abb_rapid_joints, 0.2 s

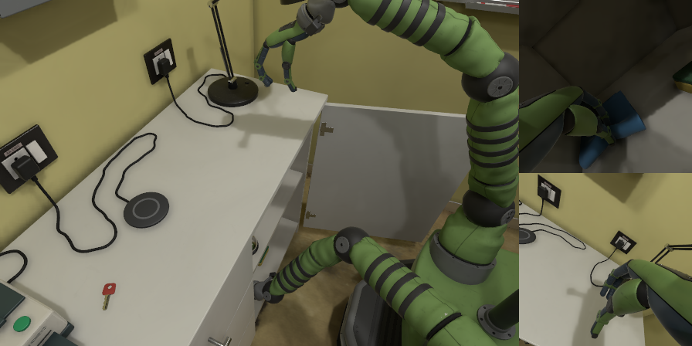R joints -46 27 -32 53 -14 73 14, 660 -131 967, 0 0 -100, 100 0 0, 50, tips 15 8 146, 23 73 144, 6 74 144. L joints -37 108 -49 77 21 -32 28, 743 77 112, 32 8 -94, -94 9 -32, 10, tips 16 -35 147, 22 -58 141, 6 -62 141. Torso joints 38. Camera 412 539 1379, 29 -63 -72, -91 -41 0
T_ROB_R: MoveAbsJ [-45.9,26.9,-32.5,53.2,-14.3,73.1,13.8], vmax, fine, tool0;
T_ROB_R: g_MoveTo 50.5;
T_ROB_R: Set_thumb [14.8,8.0,146.0];
T_ROB_R: Set_index [22.8,73.5,143.7];
T_ROB_R: Set_middle [6.3,73.5,143.9];
T_ROB_L: MoveAbsJ [-37.2,108.3,-49.1,76.9,20.6,-31.8,28.0], vmax, fine, tool0;
T_ROB_L: g_MoveTo 10.1;
T_ROB_L: Set_thumb [15.9,-34.9,147.3];
T_ROB_L: Set_index [21.7,-58.1,140.7];
T_ROB_L: Set_middle [6.2,-61.8,141.1];
Set_torso [38.3];

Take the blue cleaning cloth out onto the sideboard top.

T_ROB_R: g_MoveTo 50.1;
T_ROB_R: Set_thumb [15.0,8.4,146.0];
T_ROB_R: Set_index [22.7,73.7,143.8];
T_ROB_R: Set_middle [6.2,73.9,143.5];
T_ROB_L: MoveAbsJ [-37.2,108.5,-49.1,76.9,20.8,-32.0,28.0], vmax, fine, tool0;
T_ROB_L: g_MoveTo 0.0;
T_ROB_L: Set_thumb [15.4,-33.4,146.8];
T_ROB_L: Set_index [22.2,-54.4,141.6];
T_ROB_L: Set_middle [6.2,-59.5,141.4];
